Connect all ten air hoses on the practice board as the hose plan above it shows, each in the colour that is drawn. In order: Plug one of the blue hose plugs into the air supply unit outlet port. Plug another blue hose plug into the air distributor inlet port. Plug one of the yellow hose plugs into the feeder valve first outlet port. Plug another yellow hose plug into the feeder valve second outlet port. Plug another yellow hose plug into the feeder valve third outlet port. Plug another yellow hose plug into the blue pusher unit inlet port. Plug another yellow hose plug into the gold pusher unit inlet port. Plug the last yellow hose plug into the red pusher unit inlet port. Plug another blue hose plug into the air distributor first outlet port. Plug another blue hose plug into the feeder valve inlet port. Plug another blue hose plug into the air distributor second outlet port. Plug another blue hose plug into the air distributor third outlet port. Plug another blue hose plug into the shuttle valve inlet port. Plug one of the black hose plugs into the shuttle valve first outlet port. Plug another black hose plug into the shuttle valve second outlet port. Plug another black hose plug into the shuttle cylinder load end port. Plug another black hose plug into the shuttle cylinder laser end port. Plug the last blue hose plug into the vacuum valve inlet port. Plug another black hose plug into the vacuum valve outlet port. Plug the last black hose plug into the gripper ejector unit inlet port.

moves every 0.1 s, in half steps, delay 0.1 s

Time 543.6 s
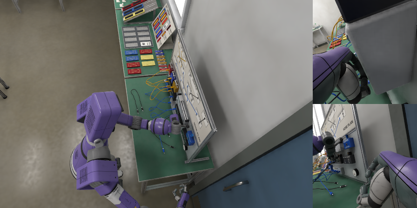C559 R570865305474550582572453551012t518528606i518566608m506543574r490540566e508814259 L573858425525595517522511403000t517463605i519443608m506455563r490457556e493828404

hold
L499500499
L500500500t502484490i503516489
Lt501494497i501506497
Lt500501500i501500500
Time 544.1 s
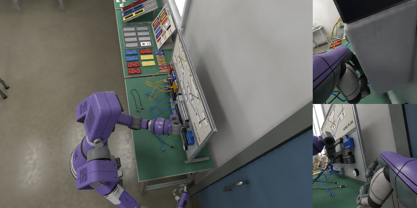C559 R570865305474550582572453551012t518528606i518566608m506543574r490540566e507814259 L573858425525595517522511403000t516464605i519443608m506455563r490457556e493828404

Li500499500
L501500499t501502500i500499500
Lt500502501i499498500
L500500500t500505501i499495499m500501502r500501502
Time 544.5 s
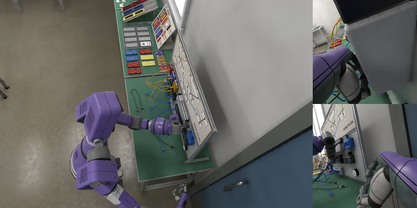C559 R570865305474550582572453551012t518528606i518566608m506543574r490540566e507814259 L573858425525595517522511403003t517466606i519441608m506455563r490457556e493828404

Lt501505501i499494499m500501505r500501505e502498507
Lt501502500i499496500m500500506r500503506
Lm500500506r500502506
Li499501500m500500505r500501505
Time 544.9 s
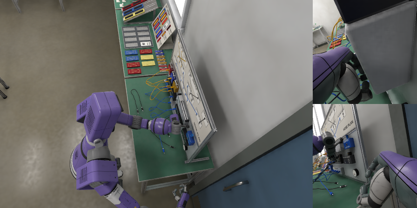C559 R570865305474550582572453551012t518528606i518566608m506543574r490540566e507814259 L573858425525595517522511403010t517470607i518435608m506456568r490460561e493828405

Li500501500m500501505
Lr500500502
hold
hold
L484496496
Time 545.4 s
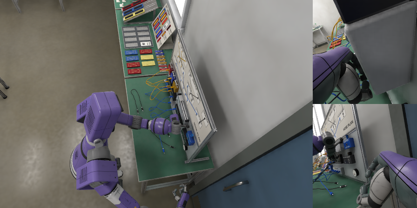C559 R570865305474550582572453551012t518528606i518566608m506543574r490540566e508814259 L573858425525595517522511403008t518470606i518436608m506457574r490460566e493828405

L470492491500504500500
L454482485500512500500
L449474475500518500500
L460478461500522503500
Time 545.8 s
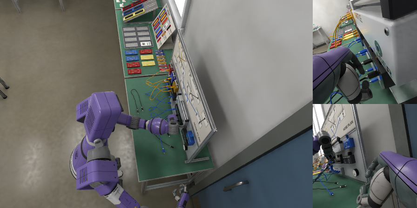C559 R570865305474550582572453551012t518528606i518566608m506543574r490540566e508814259 L565855422527595515516511402008t518470606i518436608m506457574r490460566e485834408

L479490446499522504500t500501500
L493504434497522503500
L501516431497520503500i500499500e496508478
L505522429497518503500
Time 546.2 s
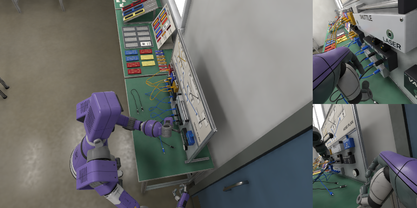C559 R570865305474550582572453551012t518528606i518566608m506543574r490540566e508814259 L561853412527596510502510401009t517470606i518436608m506457574r490460566e482837406

L506528432497518503500t500501500
L507542442497520503500
L509556454496522504500
L507562457495524506500
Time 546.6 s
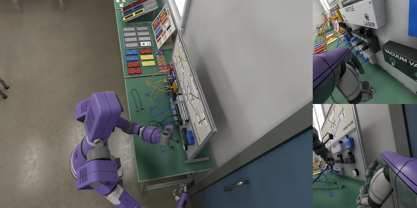C559 R570865305474550582572453551012t518528606i518566608m506543574r490540566e507814259 L563860397526596505487509401010t517471606i518435608m506457574r490460566e481839400

L505564459496524504500t500501500i500499500e487508496
L507564466496522504500
L509570473496520504500
L509572487497516503500
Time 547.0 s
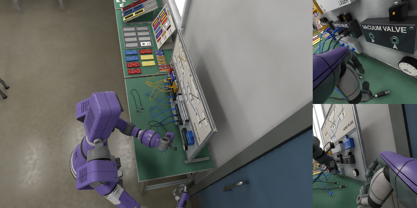C559 R570865305474550582572453551012t518528606i518566608m506543574r490540566e508814259 L564876387521598497468504405012t517472606i518434608m506457574r490460566e478841398

L507570498497512500500t500501500
L506554503499508499500
L503534500
L501516499500502500500
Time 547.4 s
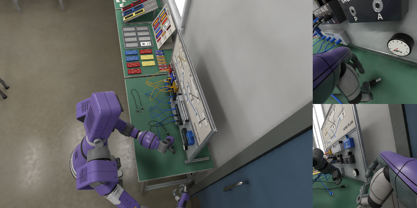C559 R570865305474550582572453552012t518528606i518566608m506543574r490540566e508814259 L566889386520598495461503408012t518473606i518434608m506457574r490460566e477841397

hold
hold
hold
L499504501497500500500
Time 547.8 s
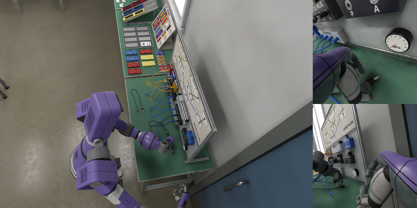C559 R570865305474550582572453551012t518528606i518566608m506543574r490540566e508814259 L566891386520598494460503408012t518473606i518434608m506457574r490460566e477841397

L500510500494500500500
L501516499494502500500
L501520499496502499500
L500518500
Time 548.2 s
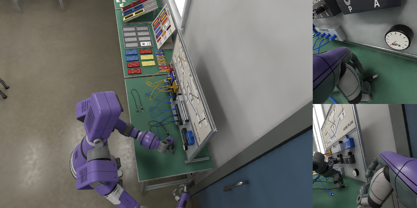C559 R570865305474550582572453551012t518528606i518566608m506543574r490540566e508814259 L566893386520598491459500409012t518473606i518434608m506457574r490460566e477842398

L500512500
hold
hold
L500500500
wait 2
L500502500
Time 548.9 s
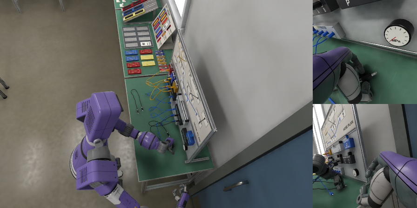C559 R570865305474550582572453551012t518528606i518566608m506543574r490540566e508814259 L566895386521597490459500409012t518473606i518434608m506457574r490460566e476842397

hold
L500502500
L500502500
L500504500
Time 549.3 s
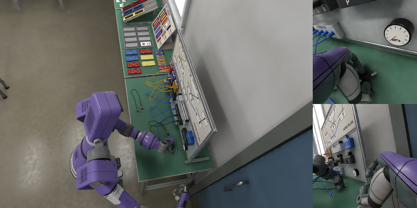C559 R570865305474550582572453551012t518528606i518566608m506543574r490540566e508814259 L566896386521597490459500409012t518473606i518434608m506457574r490460566e476842397

L500504500
hold
L500504500
Li499499500
L500502500499500501500
hold
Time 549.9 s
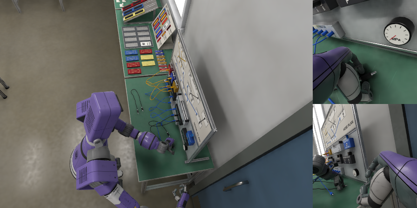C559 R570865305474550582572453551012t518528606i518566608m506543574r490540566e508814259 L566896386521597490459499409012t517473606i517434607m506457574r490460566e476842397

hold
Lt500497500i500502500
Lt500495500i500504500
hold
Li501505500
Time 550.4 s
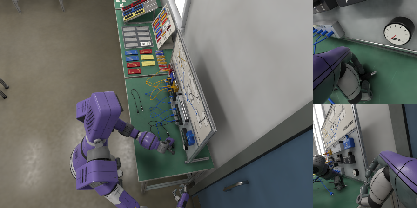C559 R570865305474550582572453551012t518528606i518566608m506543574r490540566e508814259 L566896386520597490459499409008t518469606i518436607m506457574r490460566e477842397

Li501505500
Lt500498500
Lt500498500i500504500
Lt500497500i500504500
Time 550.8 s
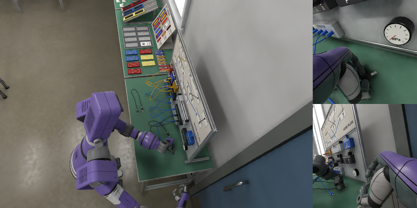C559 R570865305474550582572453551012t518528606i518566608m506543574r490540566e508814259 L566896386520597490459499409003t518467606i519441608m506457574r490460566e477842397

Lt500501500i499500500
L500500500t500498498i500503498m500500499r500500499
L500494500t501490494i502510494m500500497r500500497
L500486500t502481490i503517489
L500482500t503479487i504518487m500500497r500500497
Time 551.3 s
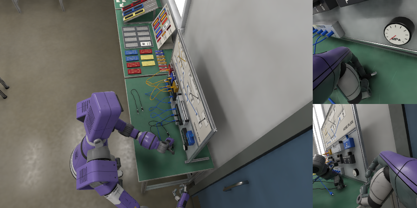C559 R570865305474550582572453551012t518528606i518566608m506543574r490540566e508814259 L566895386520597490459499409000t518465605i519443607m506457572r490460564e476842397

L501482499t502483491i503515490m500500497r500500497
L501482499t501486493i502514493m500500497
L500482500t501491495i502510495m500500497r500500497
L500488500m500500497
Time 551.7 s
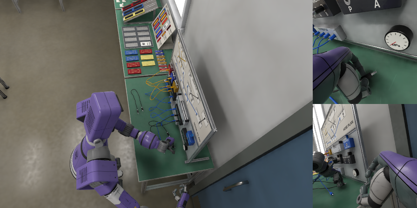C559 R570865305474550582572453551012t518528606i518566608m506543574r490540566e508814259 L566892385520597490459499409000t518464606i519443607m506457569r490460561e477842398

Lm500500497r500499497
hold
Li499510494m500499497r500499498
L500498500
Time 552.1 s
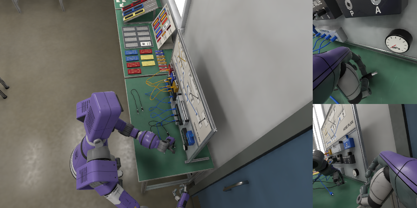C559 R570865305474550582572453551012t518528606i518566608m506543574r490540566e508814259 L566890385520597490459499409000t518465606i522443608m506456565r490459557e477842398

L497488503497502500500
L494474503493504499500t501490495m500499499r500498499
L492456503489506500500
L489440503485508502500e496498537
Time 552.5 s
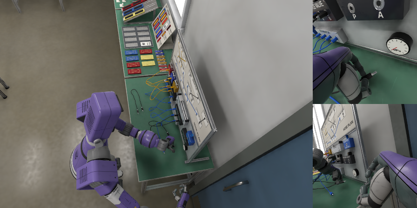C559 R570865305474550582572453551012t518528606i518566608m506543574r490540566e508814259 L565886386520597486457496410001t518465606i519444608m506455563r490457556e475843400

L488436508483510504500t501489494i502511494e502494551
L486438512482510502500t502486492i503513492e505488556
L487440520480508504500t502484491i503515490e507482563
L489442530480506504500t502482489i504517488e510476569
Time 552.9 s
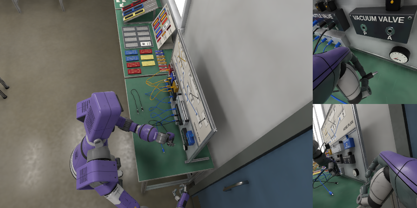C559 R570865305474550582572453551012t518528606i518566608m506543574r490540566e508814259 L562873387518594473452484414001t518465606i519444608m506455562r490457556e475840412

L492446536480504506500t502480487i504518486
L493448534480504506500t502478485i504520484
L494444536479504505500t502479487i504519486e503482535
L490446537479504505500t501484490i503515489m500500499r500500499
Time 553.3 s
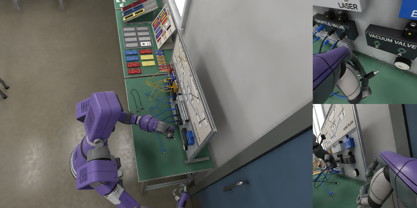C559 R570865305474550582572453551012t518528606i518566608m506543574r490540566e508814259 L560860394513590458450470419000t518464606i519444608m506455562r490457556e476837422

L488446540482502505500t501488493i502512492r500499499
L488448543485498505500t501491495i502510494
L489454547485494505500
L491460554486488506500m500500501r500501501
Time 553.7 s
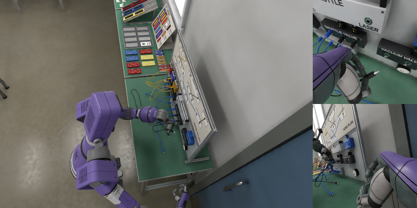C559 R570865305474550582572453551012t518528606i518566608m506543574r490540566e508814260 L558850401511585448450459423000t518465606i520444608m506455562r490456555e476834427

L493466558489486506500
L493468558490486505500e500478535
L490470558490484505500e494468554
L490470558489484506500e490462561
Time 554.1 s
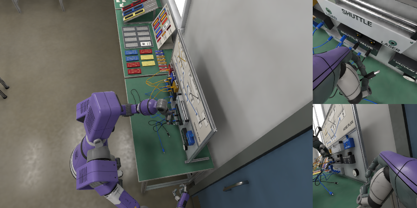C559 R570865305474550582572453551012t518528606i518566608m506543574r490540566e508814259 L556841415514579441461449423000t519465606i521444608m506455562r490457556e476829436

L490472558490484507500e488460557
L491474560492482506500e487456556
L496480561496480504500e484456553
L498486561500476506500e485456549
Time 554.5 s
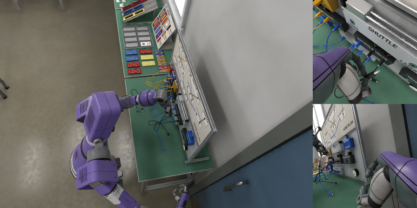C559 R570865305474550582572453551012t518528606i518566608m506543574r490540566e508814259 L554835426517576438472443423000t518465606i521444608m506455562r490457556e473822445

L500490559503474506500e488456543
L501494561506472505500
L503496562507472504500
L507496561507472504500e505482510
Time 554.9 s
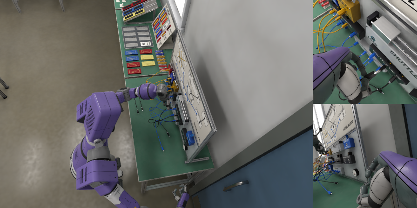C559 R570865305474550582572453551012t518528606i518566608m506543574r490540566e507814259 L554833441527578444492444417000t518465606i521444608m506455562r490457556e471813454

L515500555509470505500
L522504544509472505500
L521504530506478503500t501489494i500511493
L515502519504486501500i500510493
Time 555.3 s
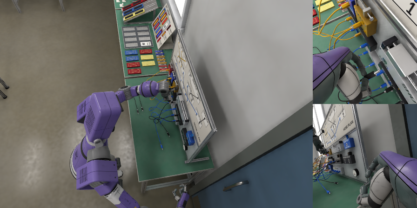C559 R570865305474550582572453551012t518528606i518566608m506543574r490540566e507814259 L558833452535582455511449415000t518465606i521444608m506455562r490457556e475810454

L509502508t501490495i500510494
L501502501501498501500
L500500500
hold
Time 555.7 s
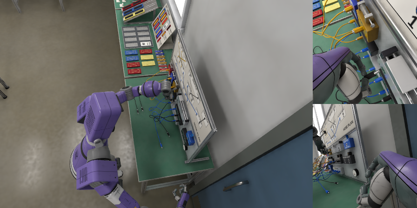C559 R570865305474550582572453551012t518528606i518566608m506543574r490540566e507814259 L559834454536583458516450415000t519465606i521444608m506455562r490457556e476810453

hold
hold
L501498499499500504500
L504498498498500509500
